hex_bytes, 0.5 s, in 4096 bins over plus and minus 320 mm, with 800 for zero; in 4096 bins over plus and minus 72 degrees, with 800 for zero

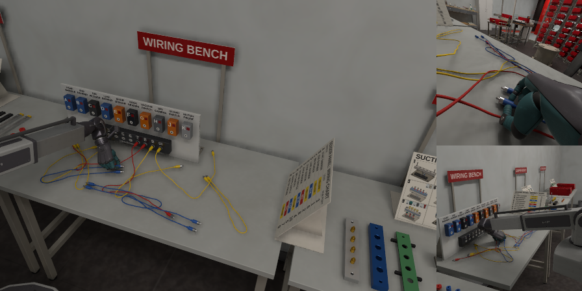R -420 1045 1230, 44 90 5, 11 0 -99, 0, tips 19 35 104, 19 59 104, 7 32 78, -8 30 71, -17 31 61. Base. Camera 1047, 4 58 81, 100 -6 0

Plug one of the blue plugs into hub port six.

8888036E3800800800FE78027F58087FF8098097F980D8068018048007FE802816800800800
